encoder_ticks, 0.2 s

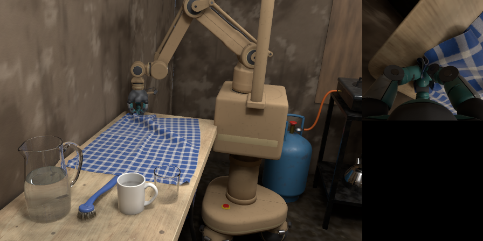R joints -18 53 152 1 90 -90, 549 176 23, -1 2 -100, -31 95 2, 3, tips 0 -13 114, 10 6 113, -10 6 113. Torso joints 64. Camera -14 1713 592, 20 -91 -35, -97 -23 4
1842,2653,3782,2064,3071,1028,3,0,-13,114,10,6,113,-10,6,113,64

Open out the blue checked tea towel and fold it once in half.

1841,2650,3780,2064,3071,1029,0,0,-5,109,-1,-1,102,1,-1,102,64
